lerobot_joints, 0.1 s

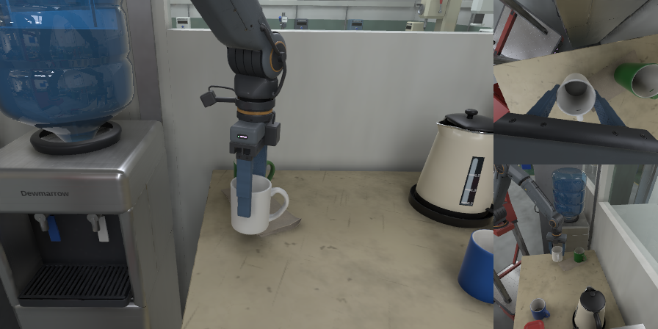R joints -8 27 108 0 46 -108, 588 82 93, -2 0 -100, 90 45 -2, 79. Torso joints 616. Camera 167 -319 439, 65 64 -42, 71 -71 1
{"j1.pos": -8.5, "j2.pos": 26.6, "j3.pos": 108.3, "j4.pos": 0.4, "j5.pos": 46.1, "j6.pos": -108.3, "grip.pos": 62, "t1.pos": 616.4}

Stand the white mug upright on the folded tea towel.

{"j1.pos": -8.9, "j2.pos": 31.6, "j3.pos": 100.5, "j4.pos": 0.4, "j5.pos": 48.4, "j6.pos": -104.1, "grip.pos": 55, "t1.pos": 616.4}
